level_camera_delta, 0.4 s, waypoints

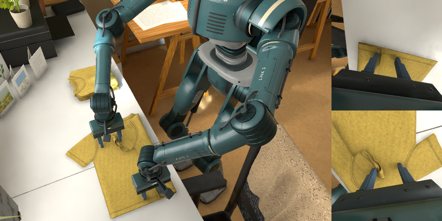R -197 908 646, 0 100 0, -92 0 -40, 59. L -35 910 442, 1 100 1, -91 1 -42, 46. Base. Camera 931, 1 75 66, 100 -1 0

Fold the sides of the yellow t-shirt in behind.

R463495483500500500500 L471494487500500500500
